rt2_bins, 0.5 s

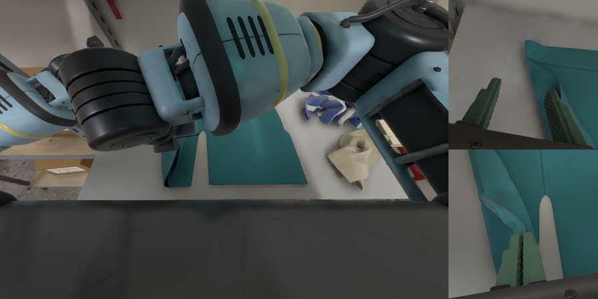R 402 111 898, 45 7 -89, 17 -98 1, 3. L 643 290 836, 75 -9 -66, -12 -99 0, 52. Base. Head 0 63. Camera 207 0 1190, 46 0 -89, 0 -100 0

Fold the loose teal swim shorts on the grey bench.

0 128 128 128 128 128 128 255 155 123 124 128 125 126 134 128 128 128 128 128
